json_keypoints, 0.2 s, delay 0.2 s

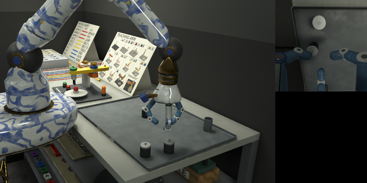R 428 -279 87, -1 1 -100, 42 91 1, 44, tips 0 -30 133, 26 15 132, -26 15 133. Base. Camera -82 -987 499, 47 82 -32, 87 -49 3
{"arm": {"points": [428.5, -280.7, 207.4, 414.2, -307.8, 87.1, 441.2, -250.3, 87.7], "thumb": [0.0, -30.0, 132.8], "index": [25.7, 14.7, 132.2], "middle": [-25.6, 15.0, 132.7]}, "base": [0.0, 0.0, 0.000]}

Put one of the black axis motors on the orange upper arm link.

{"arm": {"points": [432.2, -304.8, 194.9, 418.6, -333.0, 74.8, 445.5, -275.7, 75.0], "index": [25.7, 14.8, 132.1], "middle": [-25.7, 15.1, 132.9]}, "base": [0.2, 0.2, 0.000]}
